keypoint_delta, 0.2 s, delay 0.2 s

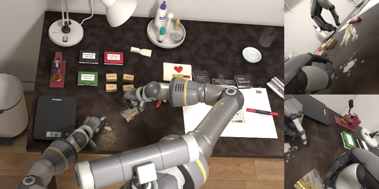R 135 1529 976, 5 100 -5, -83 7 56, 5, tips 13 32 103, 18 48 104, 3 51 105, -11 51 102, -23 53 92. L 2 1597 900, 14 93 35, -39 37 -84, 0, tips 27 -65 80, 24 -92 102, 5 -33 54, -8 -32 50, -18 -32 46. Camera 2360, 10 82 56, 99 -12 0

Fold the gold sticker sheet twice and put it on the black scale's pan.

R489511491508496479508501493t500498501i500501500m500500500r500500500 L500500500t500500500i500500500m499500500r500500500l500501501
